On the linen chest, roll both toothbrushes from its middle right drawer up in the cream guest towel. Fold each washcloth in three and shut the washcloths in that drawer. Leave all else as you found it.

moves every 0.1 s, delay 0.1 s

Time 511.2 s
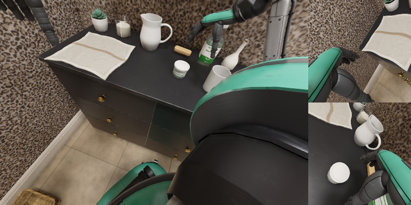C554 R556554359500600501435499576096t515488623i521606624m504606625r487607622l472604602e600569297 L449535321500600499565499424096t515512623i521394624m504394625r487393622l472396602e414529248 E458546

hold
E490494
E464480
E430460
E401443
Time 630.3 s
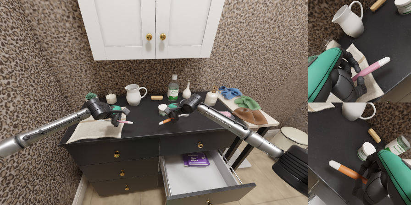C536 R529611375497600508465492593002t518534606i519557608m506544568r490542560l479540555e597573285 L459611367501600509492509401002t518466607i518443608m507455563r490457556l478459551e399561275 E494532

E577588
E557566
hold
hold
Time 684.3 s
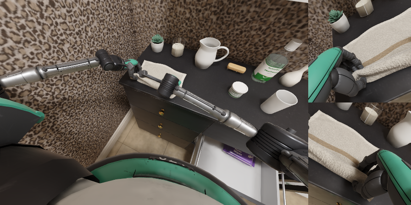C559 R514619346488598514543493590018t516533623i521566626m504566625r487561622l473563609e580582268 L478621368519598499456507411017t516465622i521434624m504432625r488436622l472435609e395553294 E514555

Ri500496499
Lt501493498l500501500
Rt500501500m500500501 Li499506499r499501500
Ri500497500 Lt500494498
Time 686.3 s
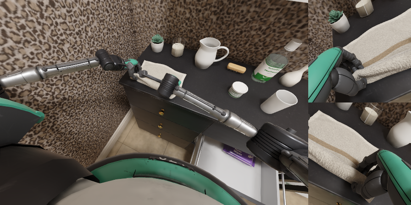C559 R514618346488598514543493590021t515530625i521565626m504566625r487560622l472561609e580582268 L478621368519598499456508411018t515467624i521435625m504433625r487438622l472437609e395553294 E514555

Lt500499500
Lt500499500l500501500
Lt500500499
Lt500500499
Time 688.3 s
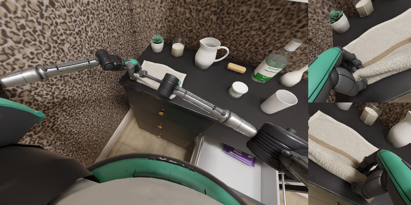C559 R514618346488598514543493590021t515529625i521565626m504566625r487560622l472561609e580582268 L478621368519598499456508411020t515469625i521435625m504433625r487439622l472437609e395553294 E514555

hold
hold
hold
hold
hold
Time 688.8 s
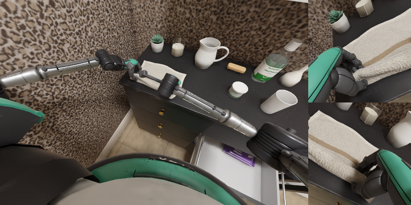C559 R514618346488598514543493590021t515529625i521565626m504566625r487560622l472561609e580582268 L478621368519598499456507411020t515469625i521435625m504433625r487440621l472437609e395553294 E514555

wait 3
R500501500 L499503499
R500500500e501503502 Le499501501
Re502507504 Le497504501
Rl500499500e502512505 Ll500501500e496508501
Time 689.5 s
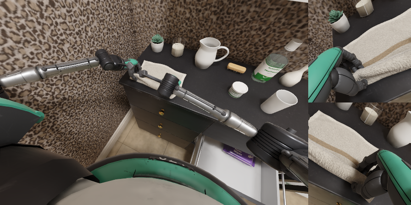C559 R514618346488598514543493590021t515529625i521565626m504566625r487560622l472561609e580581268 L478620368519598499456507411021t515469625i521435625m504433625r487440621l472437609e395552294 E514555

R500500501e502514506 L499502499e496510500
Re501516507 Le495512500
R499500501e501518509 Le495513501
Re501519510 Le495514501
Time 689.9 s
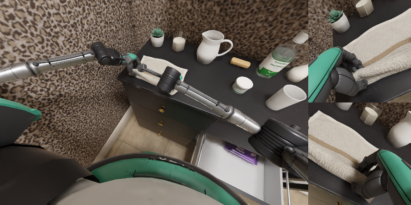C560 R513611344488598514543493590021t515529625i521565626m504566625r487560622l472560609e580580268 L477614366519598499456507411021t515469625i521435625m504433625r487440621l472438609e393549292 E514555

Re501520510 Le495515501
Re500519510 Le496514501
R499500501e500517510 Le496513501
Re499515509 L500503499e497512501
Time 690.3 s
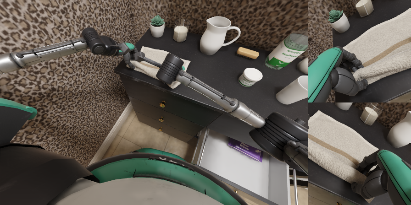C562 R512601340488598514543493590021t515529625i521565626m504565625r487559622l472560609e580578269 L476604362519598499456507411021t515469625i521434625m504433625r487440621l472438609e390545289 E514555

R499500501e499513507 Le498510501
R499501501e499510506 Le498508501
Re499507504 L500504499
hold
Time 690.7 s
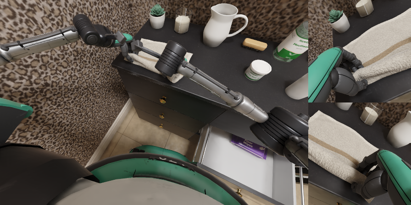C564 R512594338488598514543493590021t515529625i521565626m504565625r487559622l472560609e579577269 L475597359519598499456507410021t515469625i521434625m504433625r487440621l472438609e388542286 E514555

hold
hold
hold
Rt500504499i500496499m499500500 Lt500497499i500502500
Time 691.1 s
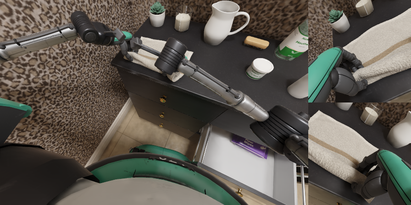C564 R511593337488598514543493590021t515529625i521565626m504565625r487559622l472560609e579576270 L475596359519598499456507410021t515469625i521434625m504433625r487440621l472438609e388542286 E514555

Rt500508498i500494498m500498499 Lt501492498i500505499m500503500
Rt501513496i500491497m500497499 Lt501487496i499507498m500504499
Rt501516495i499490497m500497499 Lt501485496i499509498m500505499
Lt501487496
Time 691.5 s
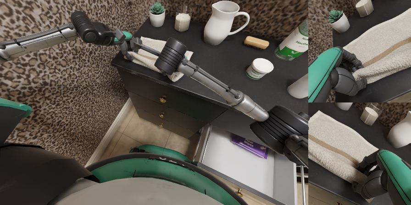C564 R511593337488598514543493590017t515532624i521564626m504564625r487559622l472560609e579576270 L475596359519598499456507411017t515466624i521435625m504434625r487440621l472438609e388542286 E514555

hold
L499504500t502488496r500501500
R501501502500500502500 L499503501498500500500m501504499l500501500
R503500503499500504500 L499504503495500499500
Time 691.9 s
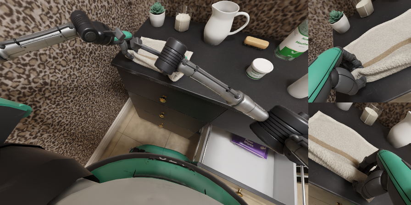C564 R511593338487598514543493590016t515534623i520565626m504564624r487559622l472560609e579576270 L475595359519598499456508411011t515462623i521436626m504435625r487440621l472438609e388542286 E514555

R504499505497500505500t501512497 L499504504492500500500i500509497
R504498506494500506500 L500503505490500502500r500501500
R504497506491501507500 L501502505489500504500
R503497506488501507500m500498500r500499500 L501501505487500505500
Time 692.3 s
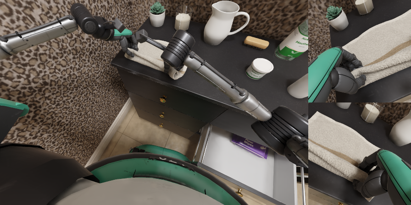C564 R513592339480598508543502590012t515536623i521563625m504563624r487559622l472560609e580577269 L476595361519598488456498410007t517459622i521437625m505438624r487441621l472439609e390542289 E514555

R503497506487500506500 L502500505486499506500
R503497506487500506500e499490509 L502500506486499507500
R503497507488501507500e504485511 L502500506487500507500
R504498507487501507500l500499500e505483511 L503499506487500506500
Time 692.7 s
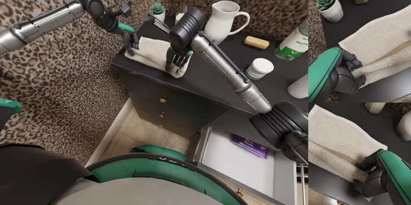C564 R513591340471595490542522588011t515537623i521563625m504562624r487558622l472560609e578575271 L476594362511595470458477412005t517459622i521439624m505439624r487442621l472439609e397544296 E514555

R504498507487500507500i500490498e504483511 L503499506487500506500
R504497507487500507500m500499500e503483511 L504499507487500506500t499498500i500503500
R505498508487501506500t501510497m500498500r500499500e503483511 L504499507487500507500t499502501i500501500m499499501
R505498508487501506500e501482510 L504498507487500507500
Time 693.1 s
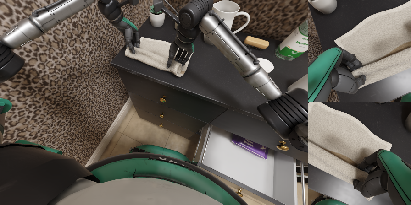C564 R514590342462588473539542582010t515537623i521563626m504562624r487558622l472559609e580568276 L477593364503588453460458419005t516459622i521440625m505439624r487442621l472439609e406544304 E514555

R505499509487500506500i500490497l500499500e500482510 L504498508488500506500t499500500i500502500r500501500l500501500
R505499509488500507500t502511497m500498499r500499500e499482510 L504499508488500506500
R506500510488501506500e497482510 L504501507487500506500t500497499i500503499m500501499
R507499512488501506500i499490497e495481510 L504500507488501506500l500501500
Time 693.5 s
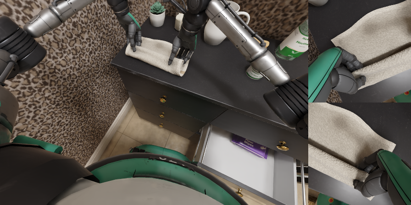C564 R516590345454578457535560572010t515537623i522562626m504561624r487557622l472558609e579560281 L478593366495578437465440428007t516461623i521441625m504438625r487442621l472440609e419543311 E514555

R507500511489501506500r500499500e493482511 L504500507489501506500t500496499
R506499510491500505500e493483509 L503500506490500505500t500495499i499503500m500501500
R505499508493500503500 L502499504493500504500t500497499i499502500
R503499506495500502500i499489497 L501500502495500503500t500496498i499503499r500501500
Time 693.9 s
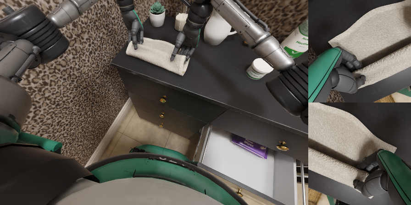C564 R518589349449567446530573562009t515537623i522562626m504561624r487556622l472558609e577553285 L480592369490566426470427439004t515459623i521441625m504439624r487443621l472441609e433541316 E514555

R502500503 Lt500499500i500502500l500501500
Rl500499500 Li500502500
Rm500498500 L500500500
R500500499500501500500 Lr500501500
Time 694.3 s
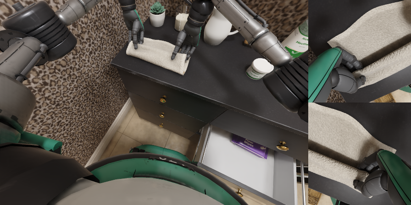C564 R518589350448564443529576559009t514537623i521562626m504561624r487556622l472558609e574551286 L480592369488564424471424441005t515460623i521441625m504439624r487443621l472442609e439540317 E514555

Rt502511496 Lt500498499
Ll501501500
hold
R500500499499500501500 L499500498499500501500
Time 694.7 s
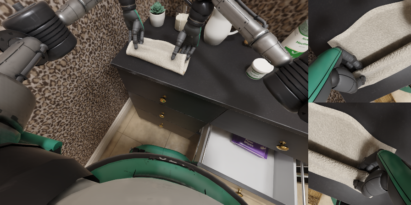C564 R518589350448564444529576559009t514537623i521562626m504561625r487556622l472557609e574551286 L480592369488564424471425441005t515460623i521441625m504439624r487444621l472442609e439540317 E514555

R499500497498500501500 L498500497498500501500
R498500495497500502500 L498500495497500502500
R497500494496500502500 L497500493495500502500
R497500493495500502500 L496501492495500502500
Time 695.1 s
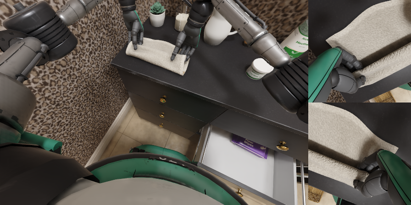C564 R518589349447561441527578556009t514537623i521562626m504561625r487556622l472557609e574551286 L479592368487561422473422444005t515460623i521441625m504439624r487444621l473443609e439541318 E514555

R496500492495500502500e501498500 L496501493495500502500
R496501492496500502500e504498500 L496501493496500502500i500502499
R497500493497500502500e504498499 L497500492497500502500
R497500493497500502500e503501499 L496500492497500502500
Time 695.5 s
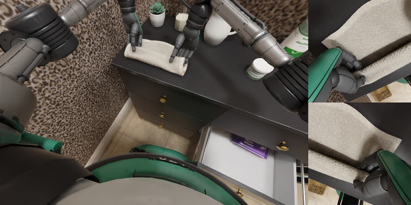C564 R516589346445556438525582551009t515537623i521562626m504561625r487556622l472557609e574551286 L477592365486556418475418449005t515460623i521442625m504440624r487444621l473443609e440541317 E514555

R497500493497500502500 L496500493497500501500
R497501494 L497501494497500501500
R498500496498500501500 L498500496
L499500497m500500501
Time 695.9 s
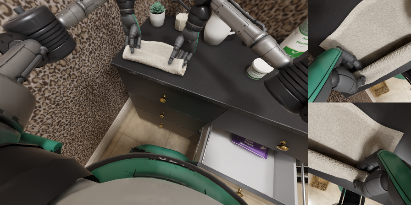C564 R515589343444552436523584549009t515537623i521562626m504561625r487556622l472557609e575551286 L476592362485552416477416452004t515460623i521442625m504440624r487444621l473443609e438542317 E514555

hold
hold
L500500500
hold
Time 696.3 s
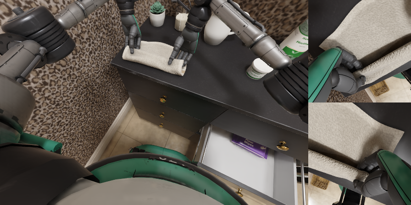C564 R515589343444551435523585547009t515537623i521562626m504561625r487556622l472557609e575552286 L476592361484552416477415452004t515460623i521442625m504440625r487444621l473443609e437542317 E514555

R500500500502500499500t501508498i499492498r500501500l500501500 L500500500501500500500t501500500i500501500r500499501l500498500
R500501500504500498500t501499500i500497499m500501500r500505500l500505500 L500501501503500499500t500505501i500498500m500498500r500495501l500495500
R501502500505500497500t500493501i500502499m500504500r500508500l500507500 L500502501505500497500t500510501i500495500m500495500r500491500l500492500
R501502501507500497500i500500499m500502501r500506500l500507500 L501502501507500496500t500508501i500497500m500497500r500495500l500494500
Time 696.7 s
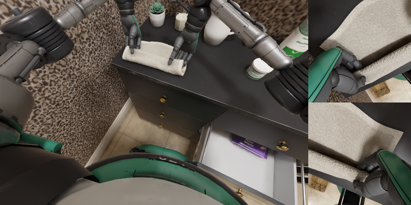C564 R515590343445555437525583551011t515535624i521562626m504561625r487559622l472560609e576552285 L476593362485555418476417450007t515463623i521440625m504441624r487441622l473440609e436542317 E514555

R500501502509500496500t500492501i500505500m500506501r500506500l500507500 L501501501509500495500t500508501i500494501m500492502r500494500l500493500
R501501502510500495500i500504500r500503500l500504500 L501501502510500495500t500504500i500497500l500497500
R501500502511500495500t501495500i500507500m501509501r500505500l500504500 L501501502511500495500t500505500i500495500m500488502r500493500l500495500
R501501501511500495500t500499500r500502500l501502500 L501501502511500495500t500502500i500499500m500490502r500495500l500499500
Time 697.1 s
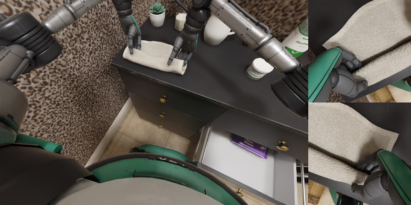C564 R515590344449566445530574561022t515527625i521564625m504564625r487565622l472568609e579552284 L477593363489566426471426439020t515471624i521435625m504438625r487435622l473433609e428543315 E514555

R501501501510500495500t500498500i500506500m501510501r500504500l501504500 L500501501511500495500t500504500i500496500m500487501r501493500l500496500
R500501501510500495500i500502500m500510501l500503500 L500501501510500494500i500498500r501494500e479499491
R500501502511500495500t500497500i500502501m500512502r500504500l500504500 L501501501510500494500t500504500i500496500m500488501r500493500l500496500
R500501502511500495500t500497500m499511502r500503500 L501502502510500494500m500489501r500494500l500497500
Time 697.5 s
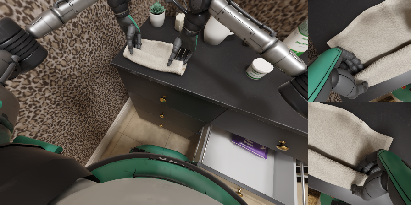C564 R516591345454577457535561571031t515525625i521571625m505570624r487569622l473572609e583553283 L477594364494578437465439428030t515475624i521431625m504430625r488429621l473429609e419544312 E514555

R501501502510500495500t500496500i500502500m499510501r500504500l500503500 L501503502511500495500t500504500i500496500m500490501r500493500l500496500
R501502502510500494500 L501503502511500495500i500497500m500490501
R501502502510500494500t500496500i500503500m499509501r500504500l500504500 L501503502510500495500t500504500i500496500m500490501r499493500l500496500
R501502502511500495500l500503500 L500503502510500494500t500504500i500497500m500491501r499494501l500497500
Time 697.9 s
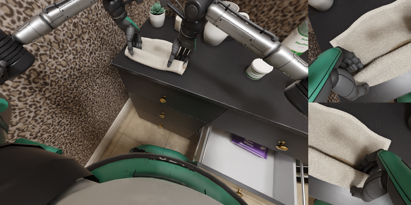C564 R516591346460587470539546580039t515521625i521573625m504576625r487573622l472575609e586553281 L478594365500587450461454420039t515479624i521427625m504423625r488424621l473424609e411545308 E514555

R501502501511499495500t500497500i500503500m500508501r500504500l500503500 L500503501510500494500i500497500m500492501r499495501l500497500
R501501501510499495500m500507501l500502500 L500502500510500495500r499496501
R501501501510500495500r500503500 L500502500510500495500m499495501
R500500501511500495500t500498500i500501500l500501500 L500501500510500495500t500501500i500499500m499497501l500499500
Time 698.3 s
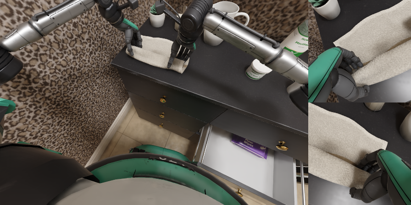C564 R517591347467593483542530586046t515518625i521576625m504581625r487577621l472579609e589553280 L478594366507593464459470414047t515483624i521424625m504418625r487419622l473421609e405545303 E514555

R499499500511500495500m500502501e505497499 L500500500511500494500m499499500r500499500
R499499499510500495500i500501500l500501500 L500499500511500494500t500501500m500501500r501500500l500499500
R500498499509500495500m500498500 L499499499510500495500m500504500r500502500
R500498499508500496500m500495499 L499498499508500496500m500505500r500503500
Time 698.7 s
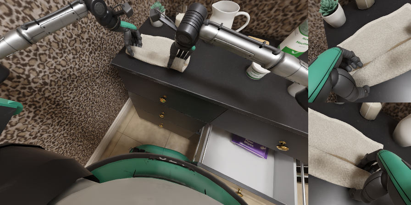C564 R517591347474597498543514589049t514516625i521577625m504584626r487578621l472580609e590552279 L478594366515597479457487411049t515483624i521423625m504417626r488418622l472420609e398545297 E514555

R500498499507500497500m500494499 L500498499506500497500t501497500i500502500m500500499r500504500l500503500
R499499499505500498500 L501498499504500498500t500501500i500499500m500502499r500502500l500499500
L500499499502500499500t500501500i500499500m500502500l500499500
R500500500 Li500499500
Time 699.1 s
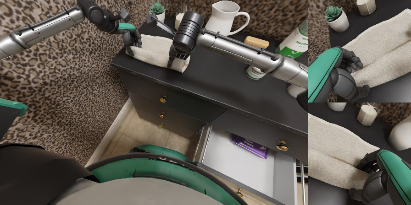C564 R517591347478597507544504590046t514516625i521577625m504578625r487578621l472580609e591552278 L478594366518597487457496410046t515483624i521423625m504420625r487422622l472421609e395545294 E514555

hold
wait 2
R499500499501500498500t501497500i500503500m500503500r500502500l500503500 L500500499502500500500t500503500i500497500m500497500r500497500l500497500
R499501498502500497500 L499501498503500500500
R498501497502499496500t500492500i500508500m500508500r500507500l500508500 L499502497505500501500t500508500i500492500m500492500r500492500l500492500
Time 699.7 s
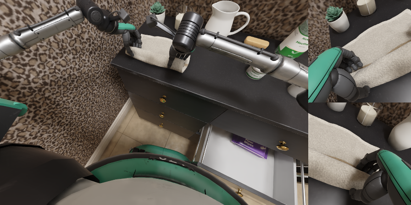C564 R517591347479597507544503590047t515516625i521578625m504578625r487579621l472581609e591552278 L478594366519597488457497410048t515484624i521422625m504422625r487421622l472419609e394545293 E514555

R498502497503499496500t500498500i500502500m500502500r500502500l500502500 L499503498506501501500t500502500i500498500m500498500r500498500l500498500
R499503498503500496500t500494500i500506500m500506500r500506500l500505499 L500504498505501500500t500506500i500494500m500494500r500494500l500495500
R500505499503500497500t500498500i500502500m500502500r500503500l500501500 L500505499504500499500t500502500i500498500m500499500r500499500l500499500
R500506500503500497500t500493500i500507500m500506500r500507500l501504499 L501505499503500499500t500507500i500494500m500494500r500494500l501498500
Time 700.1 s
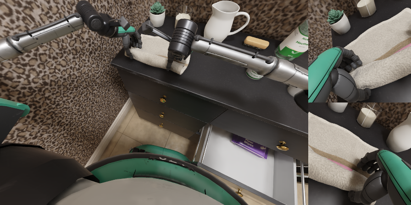C564 R516592347484598511544497590058t515510625i521583626m504584625r487584622l472586609e590552279 L478595365518598494456503410059t515490624i521416625m504416625r487416622l472413609e393545292 E514555

R500506499503499498500t500497500i500502500m500502500r500503500l501502500 L500506499503500499500t500502500i500499500m500499500r500499500l500499500
R499505499502499498500t500496500i500504500m500504500r500504500l500503499 L500505499503500499500t500504500i500496500m501496500r500496500l500496499
R500503500t500500499i499500500m500499500r500498500l500499500 L499504499502500500500t501500500i499500500m501500500r501500500l500499500
R500502499501500499500t500505500i499498500m500498500r500494500l500495501
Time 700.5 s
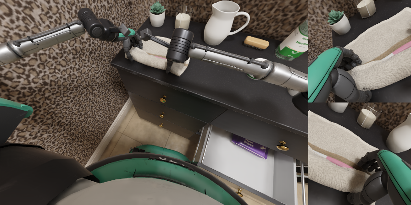C564 R516594347487598515543492590068t515505625i521588626m504588625r487589622l473591609e590553279 L478597365519598499456508410068t515495624i521412625m504412625r487412622l472410609e392545290 E514555

R499502499t501510500i500495500m500496500 L499503498501500500500t500497500i500503500m500503500r500502500l500503501
R499502498t501515500i500492500m500495500r500495500l500496500 Lt500495500i500502500m500501500r500506500l500505500
R499502499501500499500t501515500i500493500m500495500r500497500l500497500 L499503498501500499500t500489500i500504500m500502500l500505500
R500502499t500513498i500492499m500494499r500495500l500495500 L499503498t501484499i500507500m500504499r500505500l500504500
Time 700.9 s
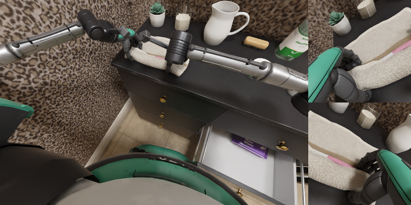C564 R516594346488598515543491590058t515511625i521584626m504585625r487584622l473585610e589553279 L478597365519598501456509411065t515493624i521413625m504413625r488413622l472412610e391545290 E514555

R500502499501500499500t500510498i500493499m500493499r500493500l500493500 L499503498501500499500t501483499i500507500m500505499r500503500l500502500
R499502499502500500500t500506499i500494499m500493499r500492500l500492500 L500503499502501499500t501486499i500507500m500506500r500504500l500504500
R499500498502500500500t500501500i500497500m500495500r500493500l500494500 L499502498t500490499i500507499m500507500r500506500l500506500
R499500497501500499500t500499501m500496501r500494500l500495500 L499501498502500499500t500492499i500507499m500507500r500507500l500506500
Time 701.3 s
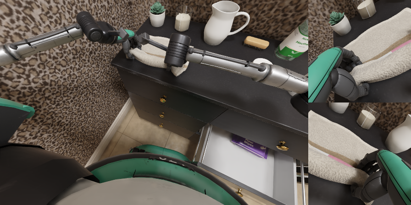C564 R516594346489598517542489590037t516525623i521575625m504577624r487576622l473577609e589554279 L478597364520598502456511411043t516477623i521421625m504418625r488419622l473418609e390545288 E514555

R499500498501500499500i500498501l500496500e500497501 L499501498t500493499i500507499m500506499r500507500l500506500
R498500498502500499500i500498500m500498500r500497500 L499501498502500499500t500496500m500505500r500506500l500506500
R499501498t500501500i500496500m500497500r500497500l500497500 L499500498t500497500i500504500m500504500r500505500l500505500
R499501497502500499500t500503500i500496500m500496500r500497500l500497500 L499500497502500499500t499501500i500501500r500505500l500504500
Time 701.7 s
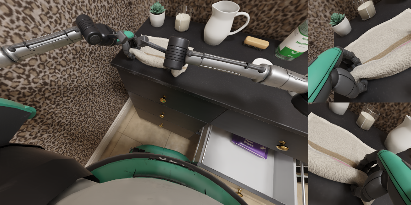C564 R515594345490598519542486590034t516525623i521574625m504574625r487570622l472572609e589553279 L477597363522598504456514411027t516469623i521429624m504426624r488427622l472425609e389545287 E514555

R499501497502500499500t500504500i500496500 L499500497502500499500t499500500i500503500m500503500r500504500l500504500
R499501497502500499500t500509498i500493499m500495499r500497500l500498500 L498500498502501499500i500502500r500503500
R499501498502499499500t500509498i500493499m500494499r500497500l500497500 L499500498502501499500t500499500i500503500
R499501498503499498500t500509498i500493499r500496500l500497500 L499501497503500498500t500497500i500503500m500502500r500502500l500501500
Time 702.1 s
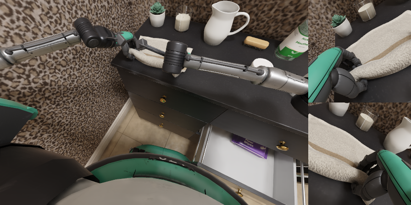C564 R515594344491597522542483589025t516529623i521569625m504570625r487567622l472569609e589553279 L477597362523597507456517412025t516469623i521431625m504429625r488432622l472431609e388544286 E514555

R499500498503500498500t499502500i500497500r500497500l500497500 L499501497503500498500t500497500m500503500l500501500
R499500498502500499500t499500501i500498500r500497500l500497500 Lt500496500i500504500r500502500l500502500
R499500499t499498501i500499500 Lt500495499i500505499m500504499r500502500l500502500
Rm500498500r500498500l500498500 Lt500495499i500506499r500503500l500503500
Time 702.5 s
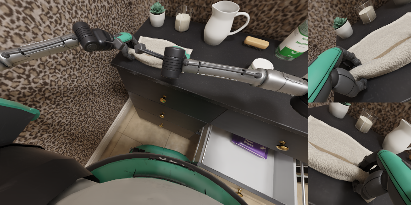C564 R515594343493596526541479589019t516532623i521566625m504567625r487563622l472565609e589554279 L476597362525596510456521413021t516467623i521432625m505431625r488434622l472432609e387543284 E514555

Rm500497500r500498500l500498500 Lt500496499i500505499
Lt500499500i500502500m500501500
hold
Rt500499501r500499500 Lt500501501i500501500r500501500l500501500
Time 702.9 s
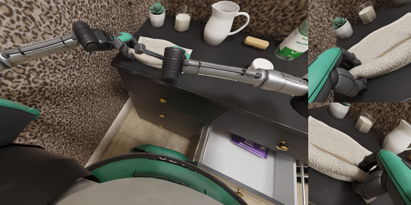C564 R515594343493596526541479589019t516532623i521566625m504566625r487561622l472563609e589554279 L476597362525596510456521413018t516466623i521434625m505433624r488437622l472435609e387543284 E514555

hold
Rt500498501r500499500 Lt499502501r500502500
Rr500499500l500499500 Lm499501501l501501500
Lt499503501
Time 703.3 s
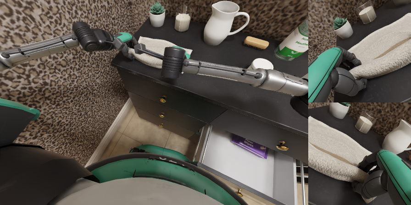C564 R515594343493596526541479589019t516532624i521566625m504565625r487560622l472562609e589554279 L476597362525596510456521413018t516466624i521433625m505433625r488437622l472436609e387543284 E514555

Rr500499500
Ll500501500
Rt499498500 Lr500501499
Rt500501500i500497500m500498500 Lt500499500i500503500m500502500
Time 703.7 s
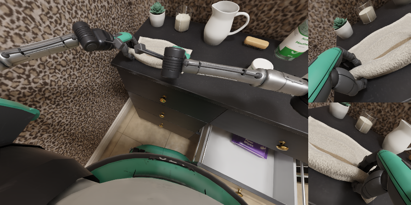C564 R515594343493596526541479589019t516532624i521566625m504565625r487560622l472561609e589554279 L476597362525596510456521413019t516467624i521433625m504433626r488438622l473437609e387543284 E514555

Rt500506498i500495499m500497499 Lt500494498i500505499m500504499
Rt501511497i500492498m500495499 Lt501489496i500508498m501505498l500501500
Rt501512497i500492498r500499500l500499500 Lt501488496i500508498m501505498r500501500
hold
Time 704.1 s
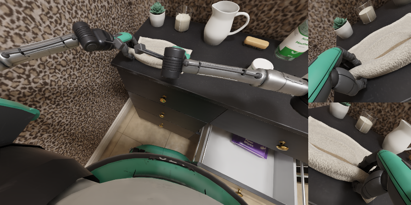C564 R515594343493596526541479589016t516533623i521564625m504564625r487560622l472561609e589554279 L476597362525596510456521413015t516465623i521435625m504436625r488439621l473437609e387543284 E514555

Rt500509497
Rt500510497i499492498m500496499r500498500l501499500
Rt500511497m500495499 L500501500
R500501500499500501500 L500501500499500501500
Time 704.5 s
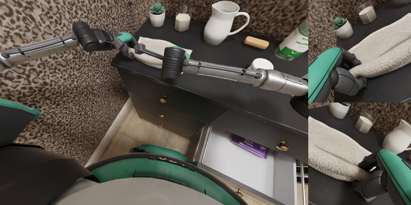C564 R515594343493596526541479589014t516534623i521564625m504563625r487559622l472560609e589554279 L476597362525596510456521413013t516464623i521435625m504436625r488440621l473438609e387543284 E514555

R501500501498500502500t500507498i500493499m500497499l500499500 L500500501497500501500t500494498i500507498
R501499502496501504500t500504499i500495499r500499500 L500499502494500501500t499499500i500504499m500501500
R502498502493501505500i500494499r500498500l500498500 L500498503492499502500
R502497503491501507500 L501497504490499503500
